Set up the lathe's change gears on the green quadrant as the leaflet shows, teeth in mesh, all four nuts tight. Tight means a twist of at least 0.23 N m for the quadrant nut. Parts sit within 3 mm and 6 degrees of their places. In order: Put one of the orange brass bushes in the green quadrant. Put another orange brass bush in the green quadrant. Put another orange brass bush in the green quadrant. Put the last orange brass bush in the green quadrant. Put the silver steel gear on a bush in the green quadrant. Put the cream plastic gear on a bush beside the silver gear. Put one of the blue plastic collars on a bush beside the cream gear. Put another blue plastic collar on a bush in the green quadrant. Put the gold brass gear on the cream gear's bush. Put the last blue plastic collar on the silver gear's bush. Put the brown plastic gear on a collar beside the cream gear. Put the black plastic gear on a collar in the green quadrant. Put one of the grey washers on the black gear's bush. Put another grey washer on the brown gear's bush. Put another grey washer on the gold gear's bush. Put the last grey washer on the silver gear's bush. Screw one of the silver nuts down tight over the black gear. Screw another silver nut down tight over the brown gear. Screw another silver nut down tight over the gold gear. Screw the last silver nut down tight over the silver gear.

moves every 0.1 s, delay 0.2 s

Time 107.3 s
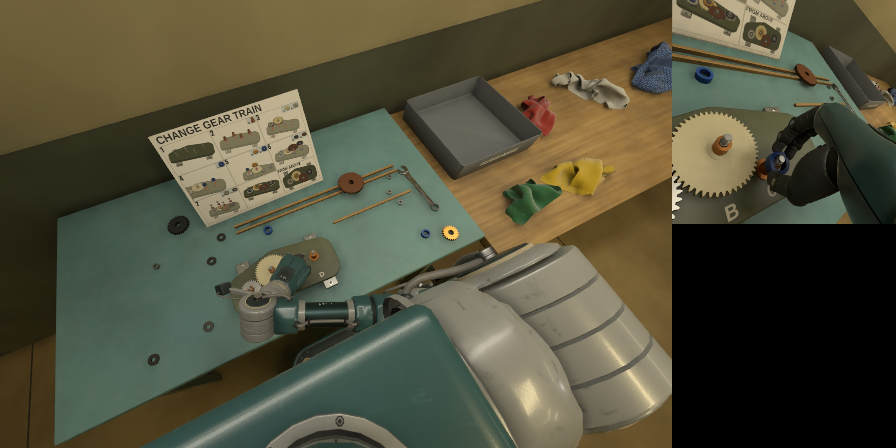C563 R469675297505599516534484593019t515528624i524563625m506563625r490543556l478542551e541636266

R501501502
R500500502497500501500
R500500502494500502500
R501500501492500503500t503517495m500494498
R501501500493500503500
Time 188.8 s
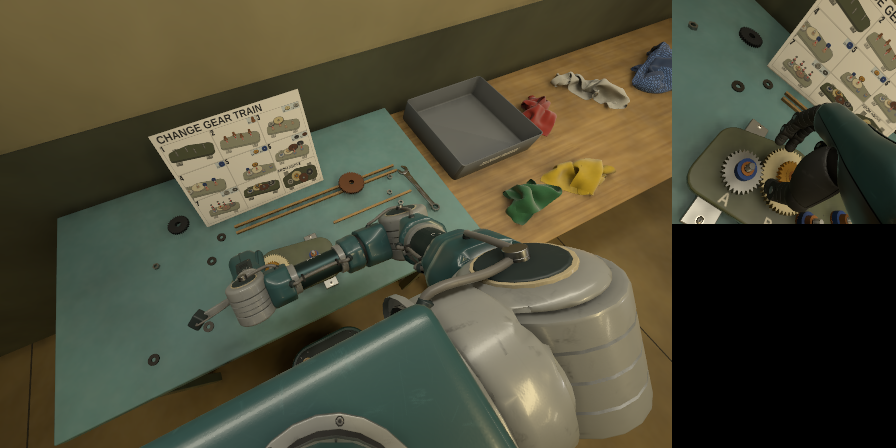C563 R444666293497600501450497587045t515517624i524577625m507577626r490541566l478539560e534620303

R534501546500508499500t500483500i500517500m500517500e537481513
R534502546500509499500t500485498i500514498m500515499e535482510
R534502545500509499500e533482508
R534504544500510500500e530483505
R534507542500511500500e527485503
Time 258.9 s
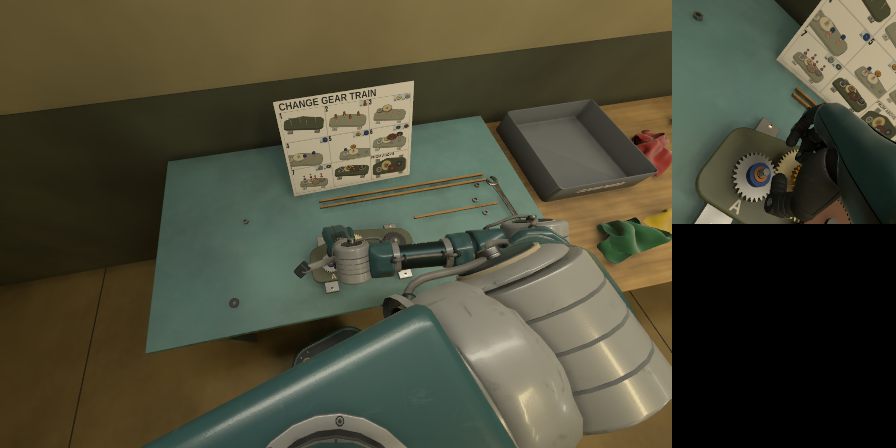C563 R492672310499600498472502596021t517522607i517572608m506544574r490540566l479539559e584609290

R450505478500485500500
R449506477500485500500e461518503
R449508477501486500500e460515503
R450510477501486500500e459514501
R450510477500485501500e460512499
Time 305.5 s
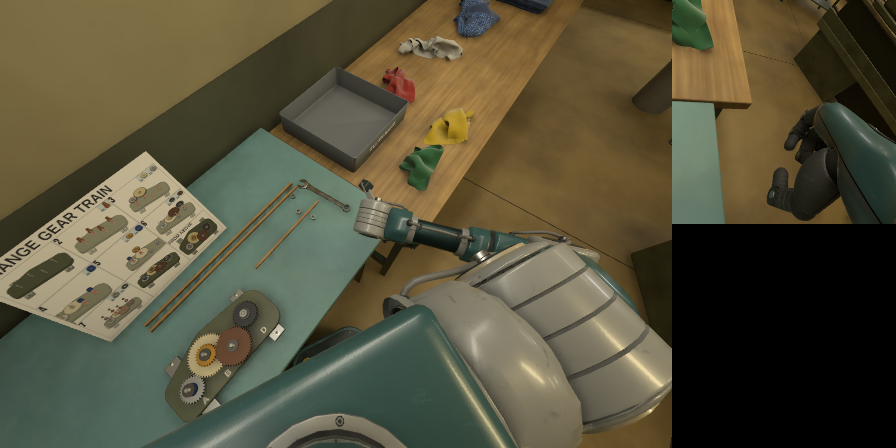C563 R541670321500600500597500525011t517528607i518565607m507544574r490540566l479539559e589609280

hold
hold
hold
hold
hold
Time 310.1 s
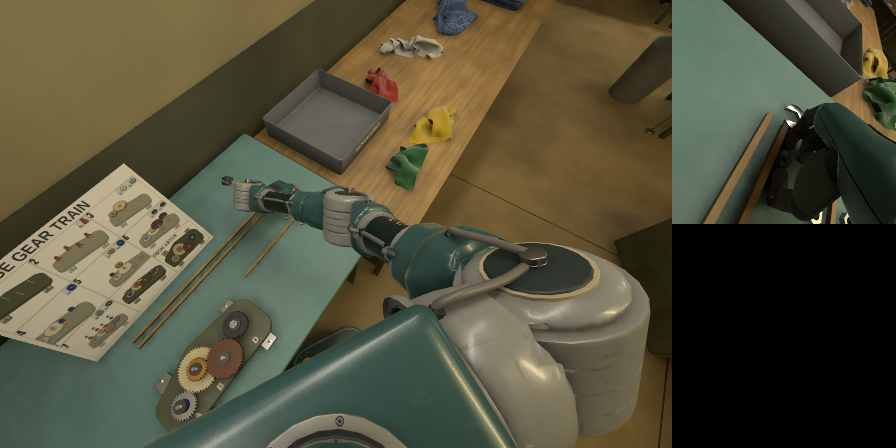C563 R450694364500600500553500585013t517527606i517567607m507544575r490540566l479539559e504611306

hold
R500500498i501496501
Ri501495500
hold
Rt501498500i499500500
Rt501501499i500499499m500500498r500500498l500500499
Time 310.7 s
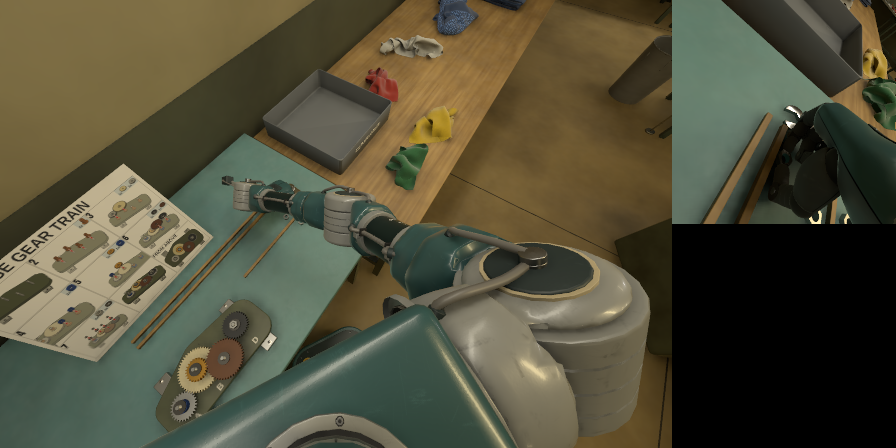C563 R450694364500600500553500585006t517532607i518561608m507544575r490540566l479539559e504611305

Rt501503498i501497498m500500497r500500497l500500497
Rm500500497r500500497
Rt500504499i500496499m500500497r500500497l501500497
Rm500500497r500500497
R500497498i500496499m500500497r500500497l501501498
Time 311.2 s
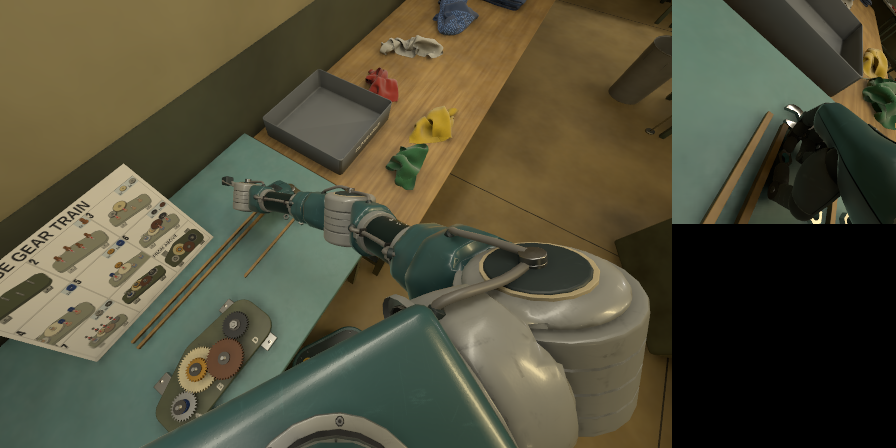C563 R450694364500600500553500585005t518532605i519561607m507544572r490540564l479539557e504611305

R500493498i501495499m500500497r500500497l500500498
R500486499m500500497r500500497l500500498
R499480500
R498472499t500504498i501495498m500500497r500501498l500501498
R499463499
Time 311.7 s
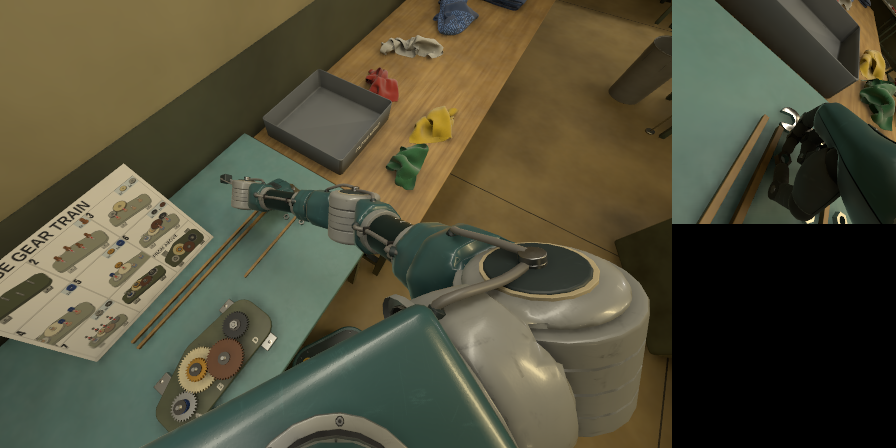C563 R450690363500600500553500585005t518532606i518560608m507544566r491540559l479539553e506611306

R499458498
R500461499m500501498r499501499l500501499
R499472499e505492509
R499487499e501494506
Rr500501499l500501500
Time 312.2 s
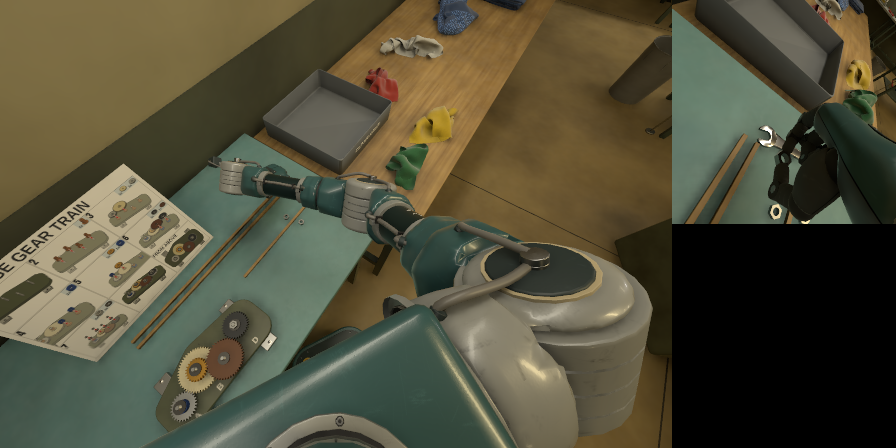C563 R450672364500600500553500585005t518533606i518560608m507545563r490541557l479541551e513609311

R500500498
hold
hold
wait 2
B497506504
B493517511
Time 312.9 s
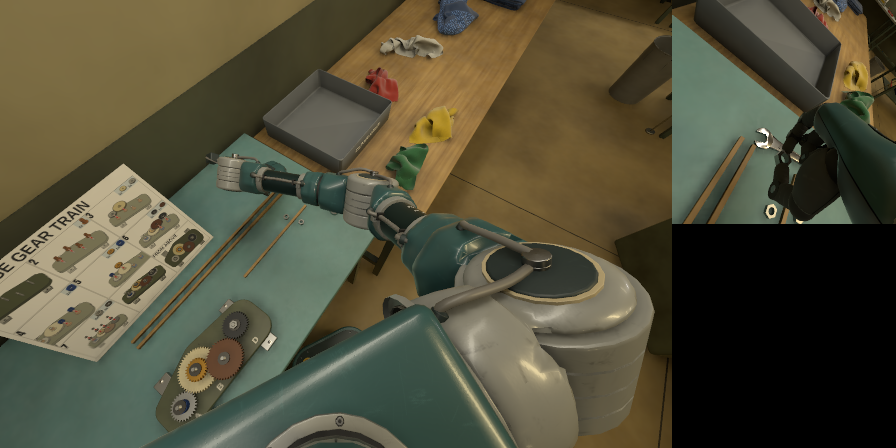C563 R450670363500600500553500585005t518533606i518560608m507545562r490542556l478542551e514608313

B487531520
B482542528
B478551534
B476557538
B474559539
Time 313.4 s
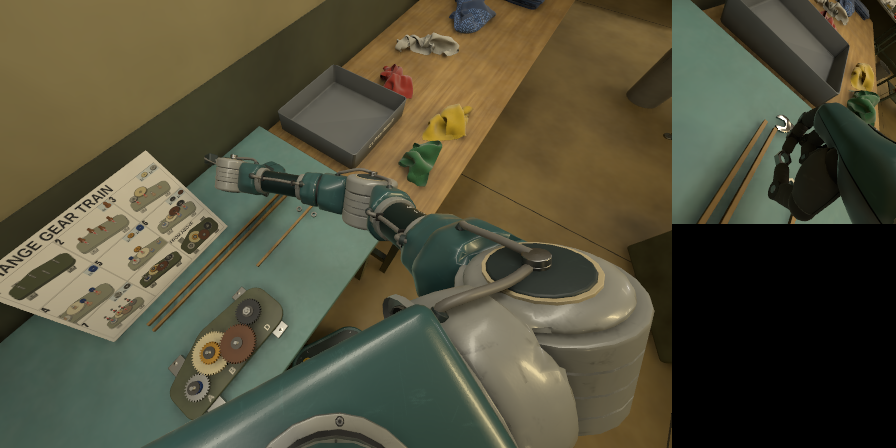C564 R449670362500600500553500585005t518533606i518560608m507545562r490542556l478542551e512608311

B473559539
B474557538
B477552535
Rt499503499i501494497r500501500 B481544530
B486533523
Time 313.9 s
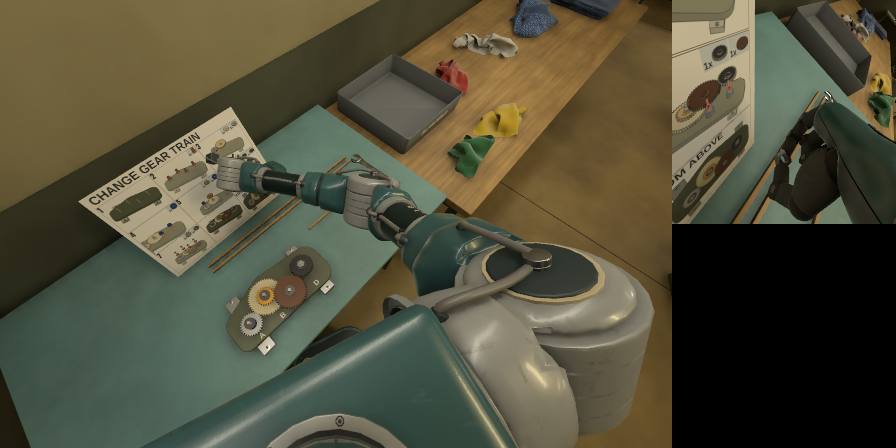C563 R450670363500600500553500585005t518533606i518560608m507545562r490542556l478542551e515608313

B491522515
B496510506
hold
hold
hold
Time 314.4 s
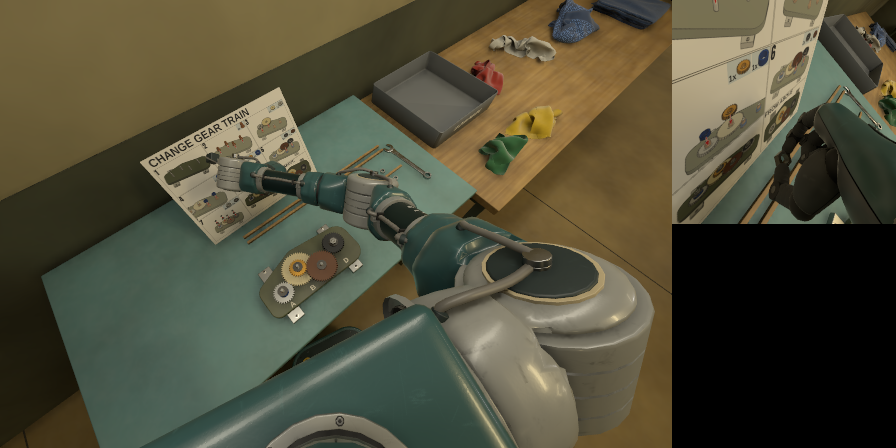C563 R451670364501600500553500585005t517532606i519560608m507545562r490543556l478542551e515608314

hold
hold
hold
hold
hold
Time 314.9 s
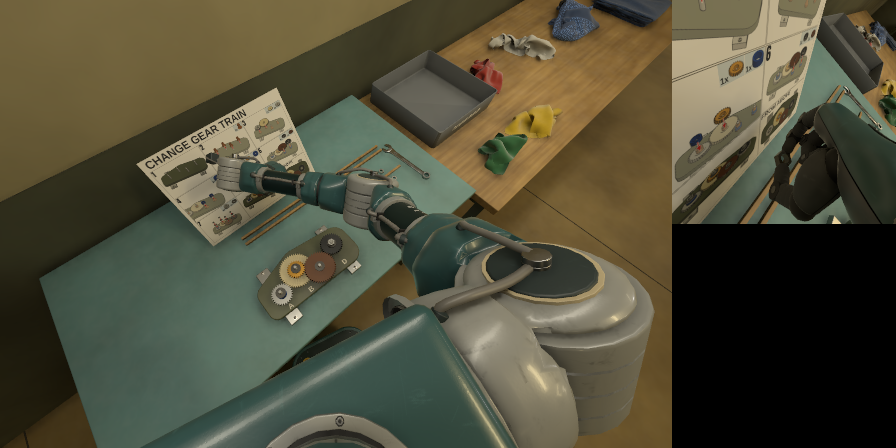C563 R450670363500600500553500585005t517532606i519560608m507545562r490543556l478542551e514608313

hold
R507500485500499500500
R516501472500497500500
R523501463500491500500
R524499462500485500500
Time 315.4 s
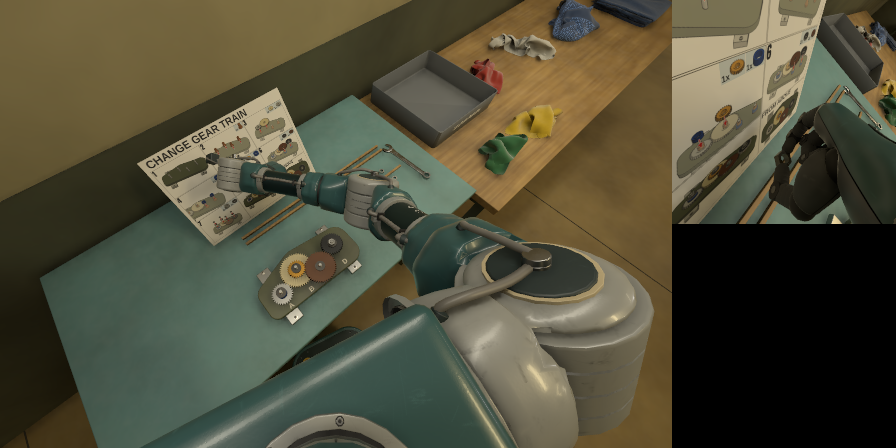C563 R451670362500600500552500585005t517532606i519560608m507545562r490543556l478542551e516609312

R522499463500482500500e544504499
R519500467500481500500e540499501
R516500470500480500500
R515500473500480500500
R515499474500481500500
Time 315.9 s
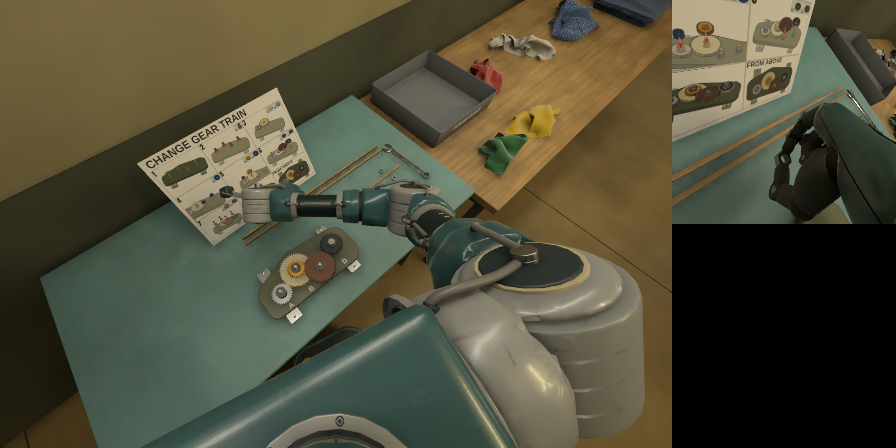C563 R462670344500600501529500596005t517532606i519560608m507545562r490543556l478542551e537613311

R515500474499481500500
R514500475499481500500
R514501475500481500500e529489501
R515501475500481500500
R515500475500481500500
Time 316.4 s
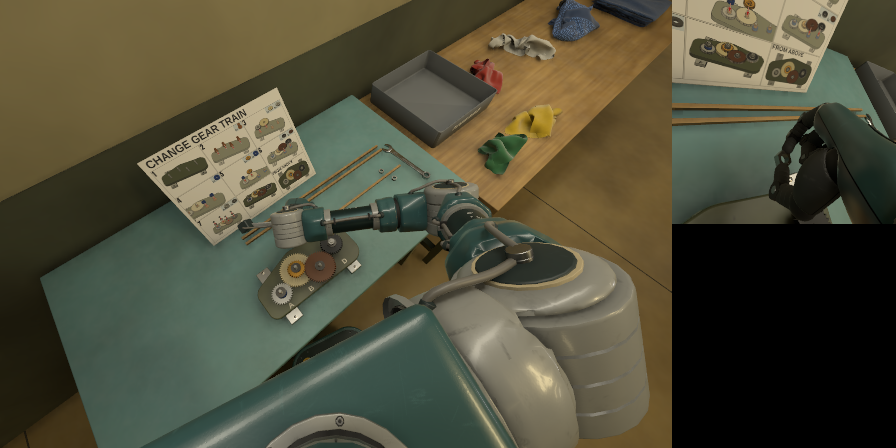C563 R470670331500600500494500600005t517532606i519560608m507545562r490543556l478542551e554610310

R516501472500481500500
R517500469500481500500
R519500466499481500500
R521502465499482500500e528484494
R518506469500486500500e521488494
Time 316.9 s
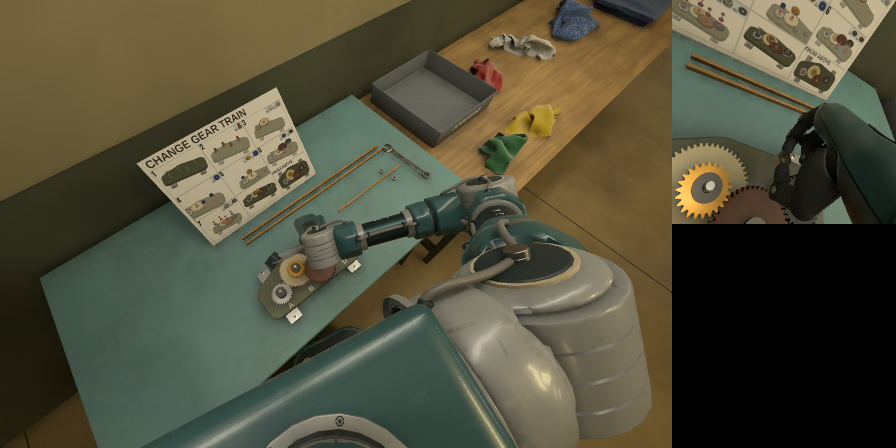C563 R478670317500600500461499592005t517532606i519560608m507545562r490543556l478542551e569605309

R513510476500492500500
R506507487500496500500
hold
R500500499
hold
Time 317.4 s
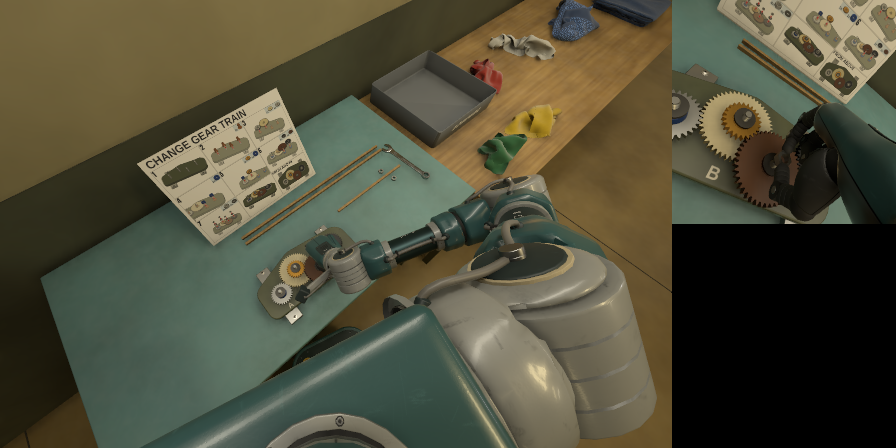C563 R486674304500600500442500582005t517532606i519560608m507545562r490543556l478542551e577601306

hold
R500502498503501502500
R500504498507501505500
R500505497509500506500
R501505497509500506500
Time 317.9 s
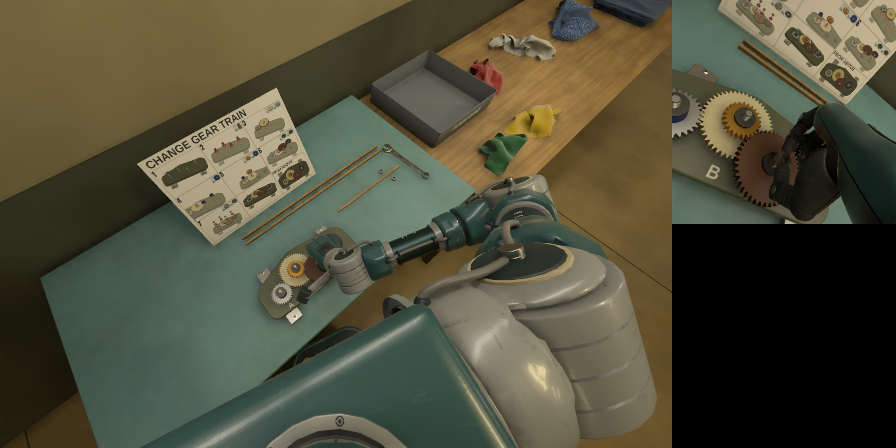C563 R486674304499600501442498582005t517532606i519560608m507545562r490543556l478542551e578601305

R500505497
hold
R499503499
R500502499
R500501499
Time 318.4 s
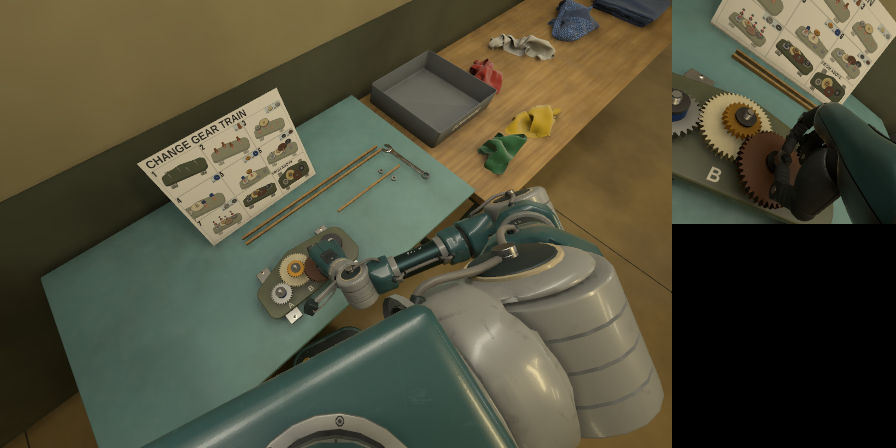C563 R486676304491599512443485581005t517532606i519560608m507545562r490543556l478542551e579604301

hold
R499500500
hold
R499501501
R498500500
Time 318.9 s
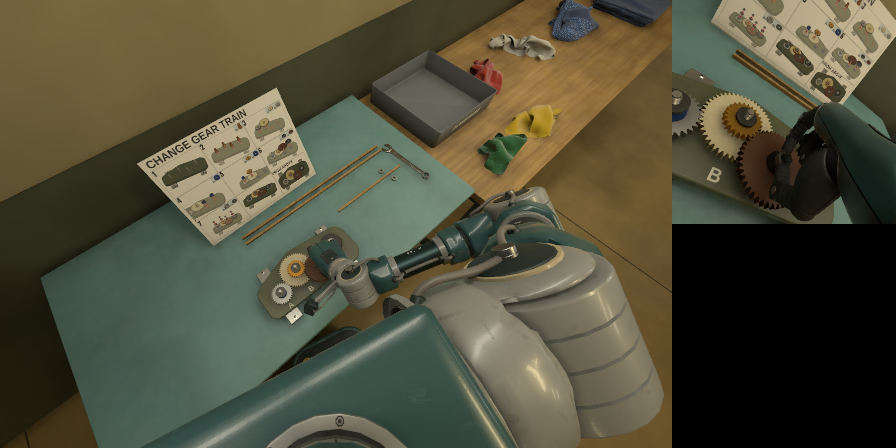C563 R486676304491599512443485581005t517532606i519560608m507545562r490543556l478542551e580604301

R498500500497500498500
R498500500494500496500
R498500500493500495500t501503499i500495497
R499500500493500495500
R499501499495500496500
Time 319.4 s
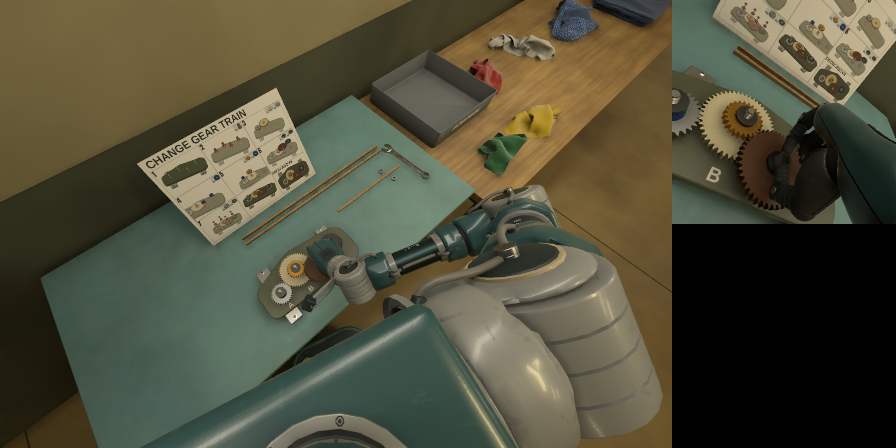C563 R486677304494600508443490581005t517532607i519560608m507545562r490543556l478542551e578604302

hold
R500501498
hold
hold
R500498499
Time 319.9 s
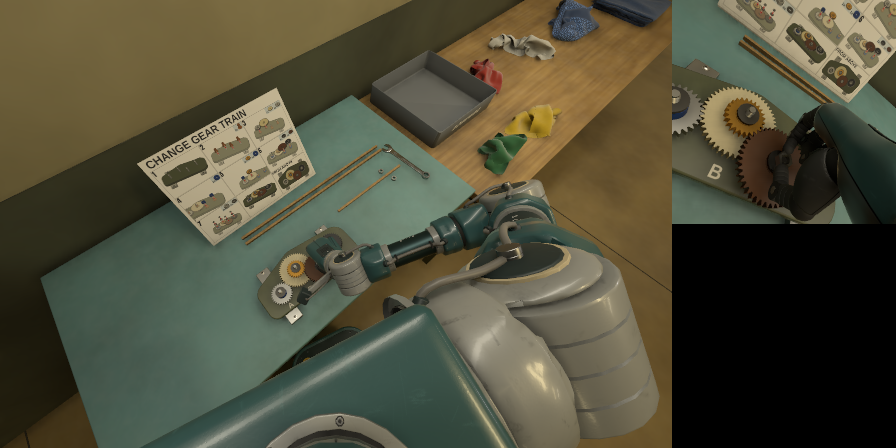C563 R486677304499600501442499582006t517532607i518560607m507545562r490543556l478542551e577603304

R500497499
hold
R499498498
Rt500505497
hold
hold
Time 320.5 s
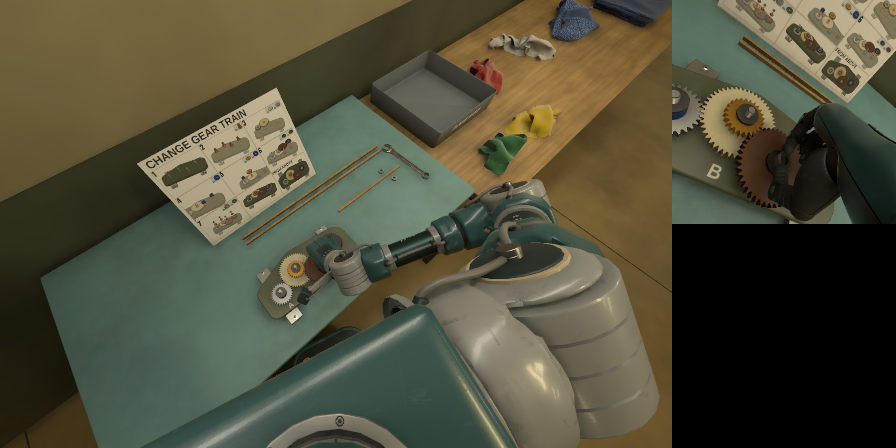C563 R486676304499600501443499582006t518532607i518560608m507545562r490543556l478542551e578603304

Rt500502499i500497499
Rt500500501i500499500
Rt500499500i500501500
Rt500498500i500502500
Rt500498499i500503499
Rt500497500
Rt500492501i499508500m500499504r500498503l501498502
Rt499489500i498513500m500498507r500497504l500499502
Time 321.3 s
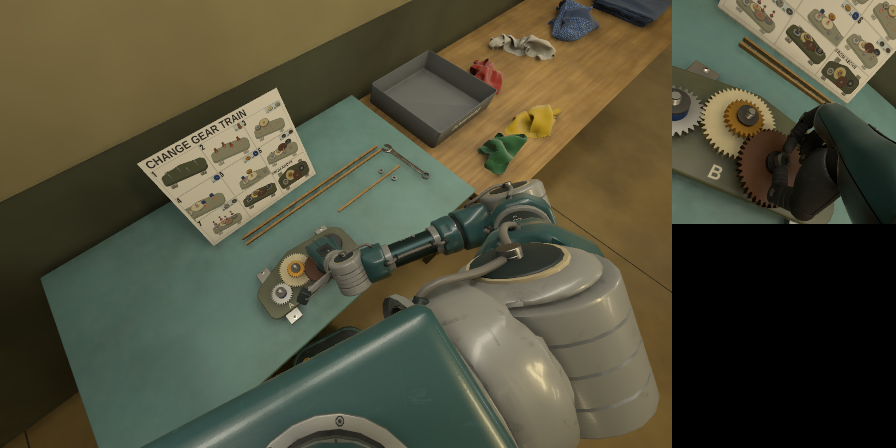C563 R486676304499600501442499582009t518529607i518562608m507545562r490543556l478542551e577603304

Rt498491499m500499508r500498506l500498506
Rm499500506l500500504
Ri500502500m499500504r500499503l500500502
Rm500500503r500500502l500500502
R501500497r500500502
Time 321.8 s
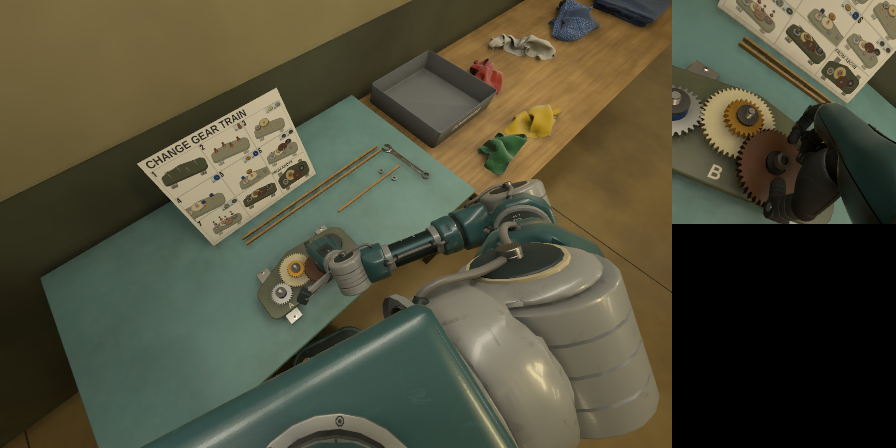C563 R486676304499600501442499582027t516517607i516575607m506543571r490540562l478540556e577603304

R503501493r500500502
R507502490500500499500r500500502l501500501
R511503490
R512502491
R510501494499500500500l500499501
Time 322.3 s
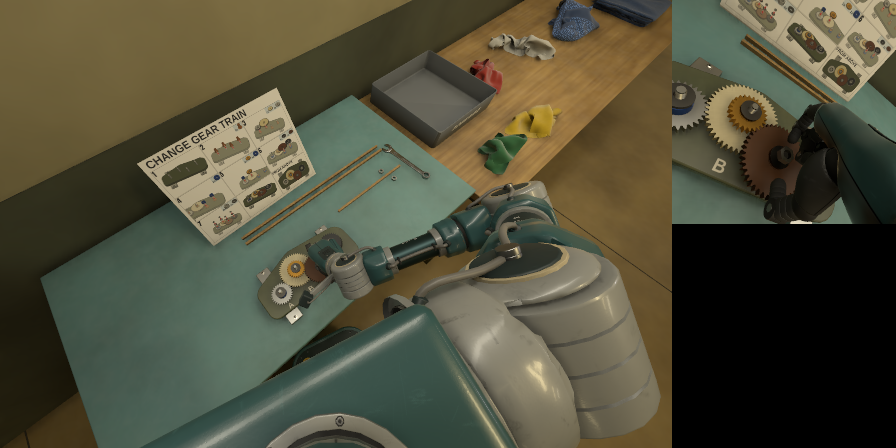C563 R488677302500600501442499582028t516517607i516576607m506543574r490540565l478540558e578603303

R509500493
R507500491
R505500488i500496499
R503500486500499500500i500495499
R500500485
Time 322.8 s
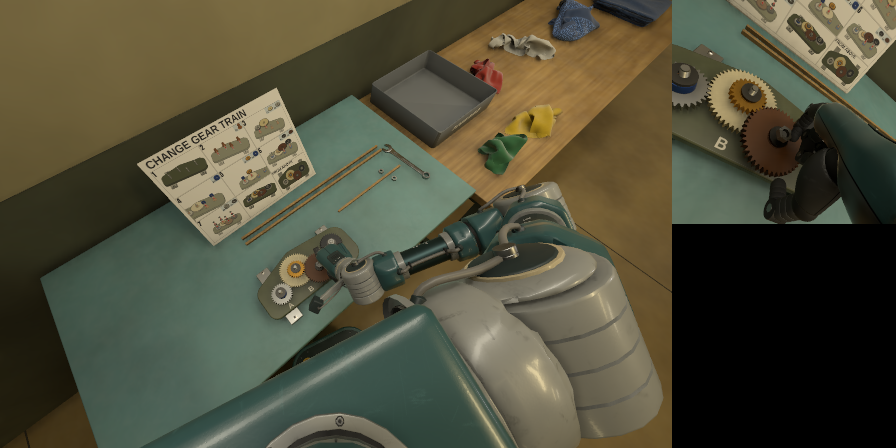C563 R493677299500600500443500582029t516517607i516579608m506543574r490540566l479539559e583601301

R496501486i500497500
R492501488
R488502491
R487503497e490506504
R488503502e490504506
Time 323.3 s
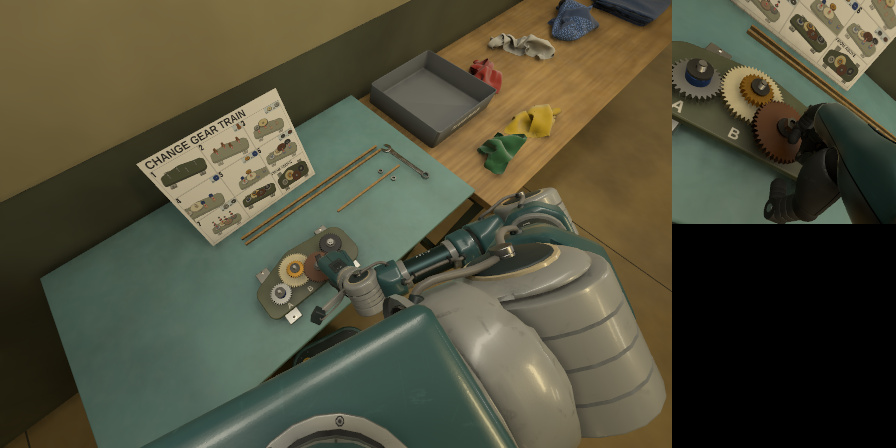C563 R493677294499600500443499582027t516517607i516574607m506543574r490540566l479539559e582603299

R489503506i500503501e492502506
R491503508i499503501
R495503510i499504502
R498502510i499504501
R502501509
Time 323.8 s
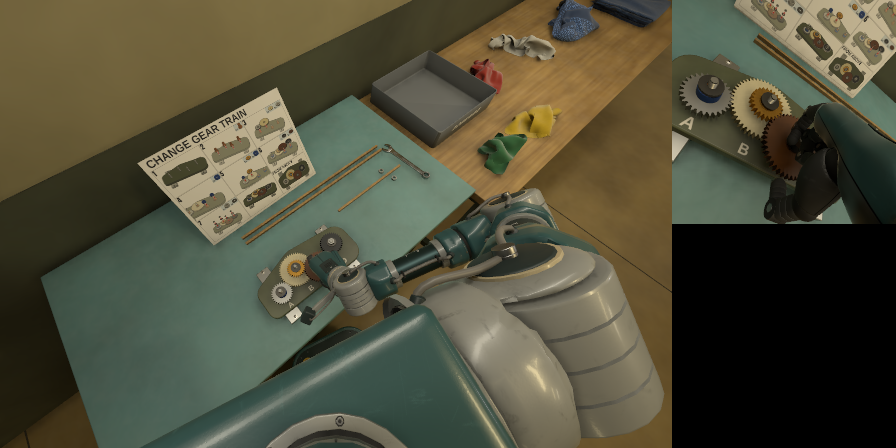C563 R488677295499600500442499581026t516517607i517574607m506543574r490540566l479539559e578605301

R505500508
R508500507
R510500505
R510500502i499497500
R509501498
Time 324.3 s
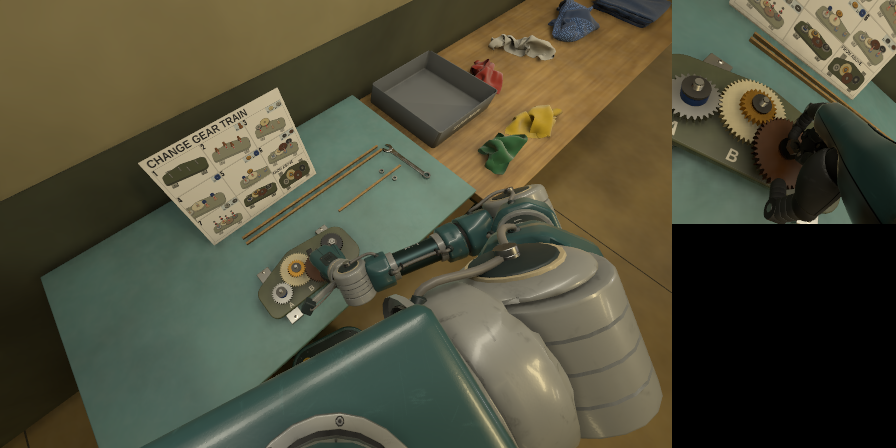C563 R489677299500600500442500581030t516517607i516580608m506543574r490540566l479539559e580603302

R507500494i500495499
R506500491i500495499
R505500489i500494499
R503499486i500495499
R500499486i500496499
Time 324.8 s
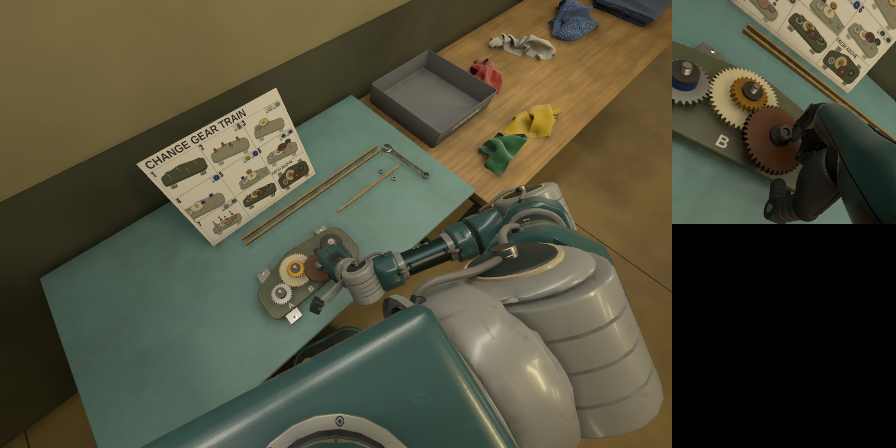C563 R493678299500600500442500582029t516517607i516579608m506543574r490540566l479539559e583601301

R496500487
R492501488
R488501491e491506502
R487503497i499500500e490505505
R487503503i499502501
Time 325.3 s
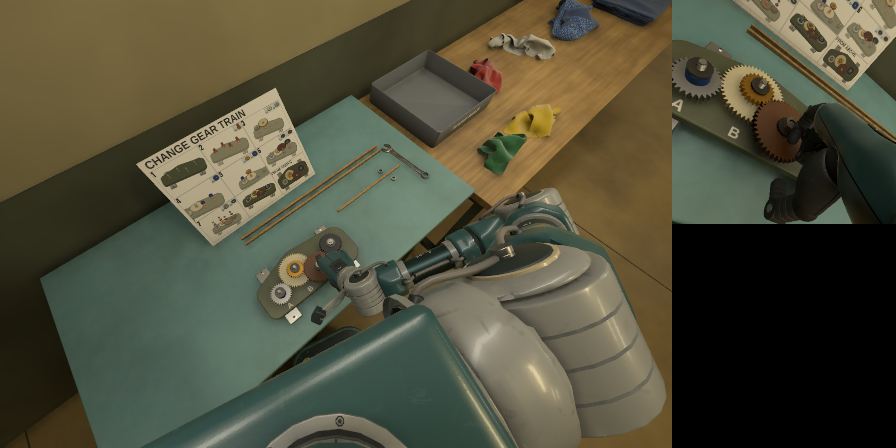C563 R493677294499600500443499582027t516517607i517574607m506543574r490540566l479539559e582603299

R488504506
R491503508i499504502
R494503510i498505502
R498502511
R502501509i499504501
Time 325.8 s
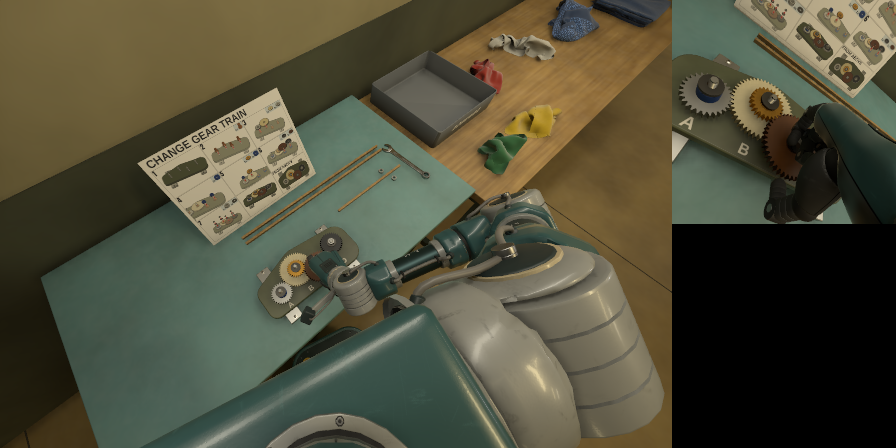C563 R488677295499600500442499581026t516517607i517573607m506543574r490540566l479539559e578605301

R505500508
R506500507i499502500
Ri499499500
hold
Ri500497499
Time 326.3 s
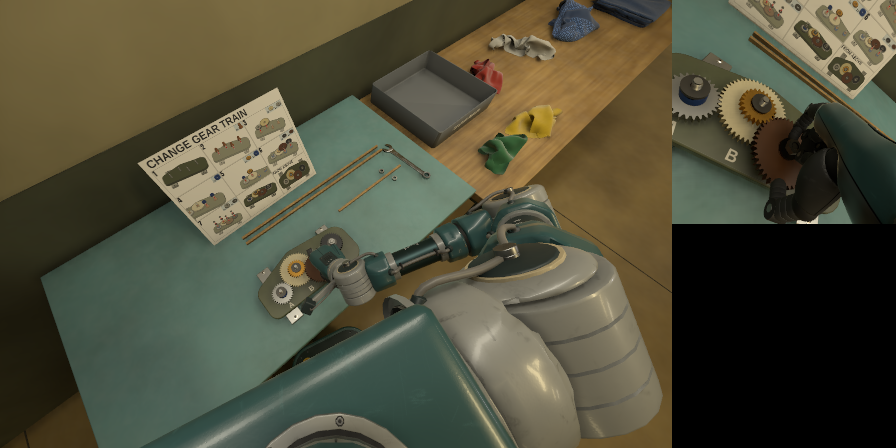C563 R489678299500600500442500581030t516517607i516580608m506543574r490540566l479539559e580603302

Ri500496499
Ri500495499
Ri500495499
R503500499i500494499
R507500499
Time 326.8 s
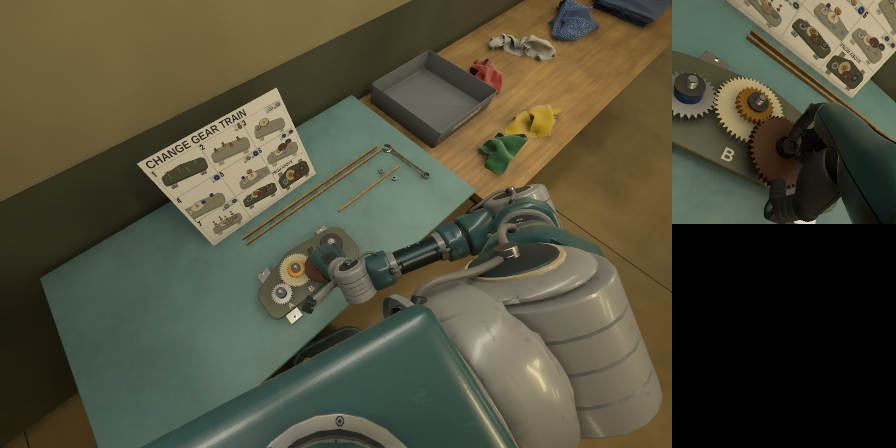C563 R489678300500600500442500581029t516517607i516580608m506543574r490540566l479539559e579603302

R510501498i500494499
R510501494
R509500489i500493499
R507500484
R501500482500500500500i500494498
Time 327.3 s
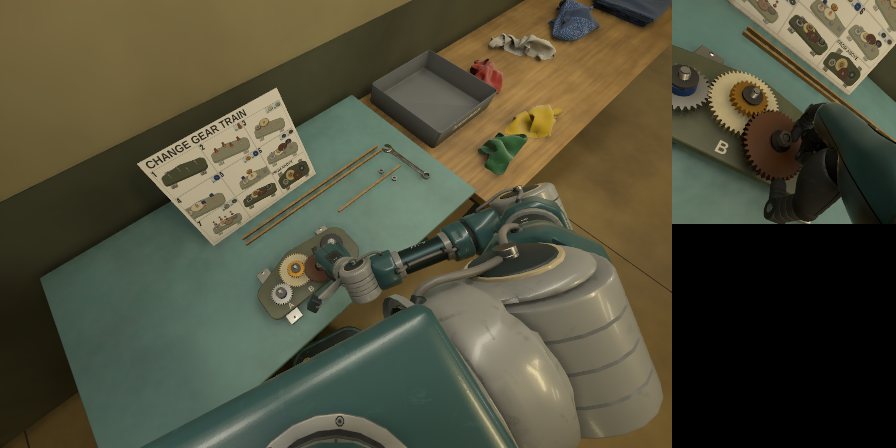C563 R492678300500600500442500582029t516517607i516579608m506543574r490540566l479539559e582601301

R495500483
R489501486i500498499e492507500
R485502492i499500501
R484503501i499501501
R485503508i499502501
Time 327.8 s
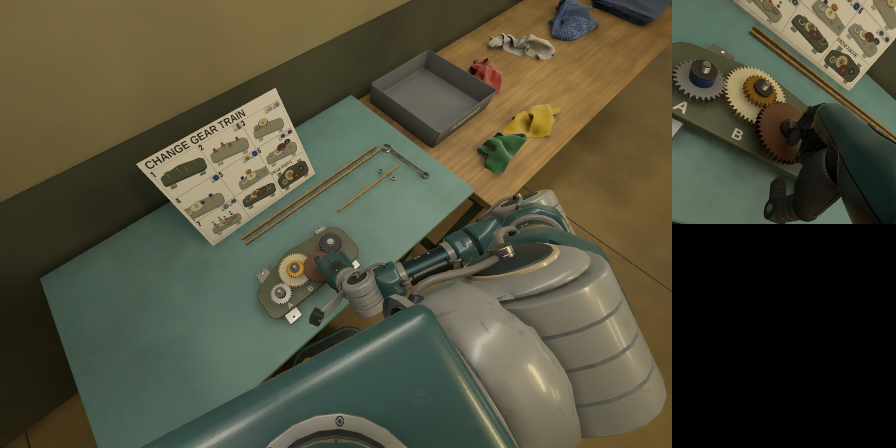C563 R492677294499600501443499582026t516517607i517572606m506543574r490540566l479539559e581604299

R489503513i499503501
R493501514i499504501
R500499511
R508499507i499503501
R511500503
